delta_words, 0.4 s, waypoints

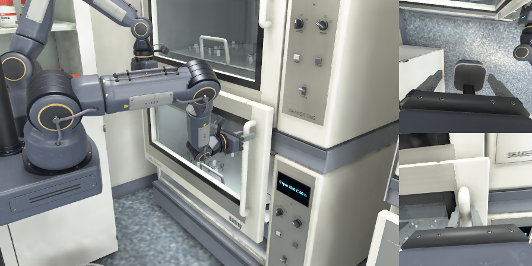R 177 465 1135, 81 2 59, 59 0 -81, 22. L -191 318 1166, 0 100 0, 59 0 -81, 110. Camera 1291, 0 37 93, 100 0 0

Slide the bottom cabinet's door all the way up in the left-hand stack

R right 3 up 172 near 4 tipaway 1 cw 1 tipright 1 close 22 L near 1 tipaway 0
